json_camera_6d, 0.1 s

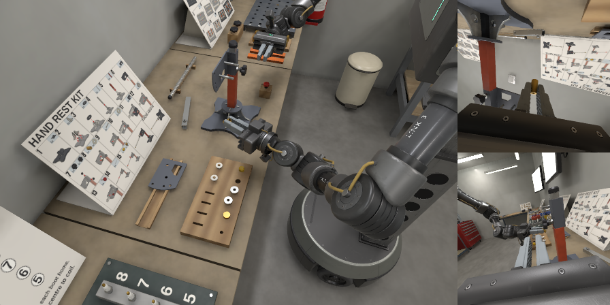R 113 -322 981, -34 72 -61, -94 -27 21, 10. L 3 -94 896, -78 -47 41, -62 53 -58, 12. Base. Camera 771, 1 -64 -77
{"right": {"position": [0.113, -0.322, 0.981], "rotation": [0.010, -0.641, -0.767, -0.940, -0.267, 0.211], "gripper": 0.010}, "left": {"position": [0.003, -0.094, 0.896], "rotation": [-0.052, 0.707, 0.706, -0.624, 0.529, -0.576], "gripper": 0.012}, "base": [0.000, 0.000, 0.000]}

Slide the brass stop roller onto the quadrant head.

{"right": {"position": [0.113, -0.322, 0.982], "rotation": [0.010, -0.642, -0.767, -0.940, -0.267, 0.211], "gripper": 0.010}, "left": {"position": [0.014, -0.112, 0.886], "rotation": [-0.153, 0.628, 0.763, -0.559, 0.582, -0.591], "gripper": 0.008}, "base": [0.000, 0.000, 0.000]}
